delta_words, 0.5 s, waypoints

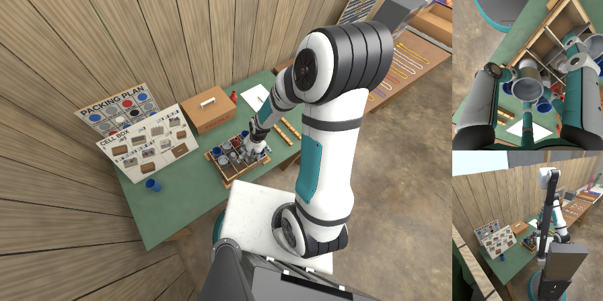R 133 805 370, 0 100 0, -35 0 94, 48, tips 0 -33 146, 89 -29 145, 19 26 146, -19 26 147, -95 -30 143. Base. Camera 965, 0 90 43, 100 0 0

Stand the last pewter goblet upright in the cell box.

R down 12 near 1 close 15t500512495i500500500m494492496r508490496l495499497
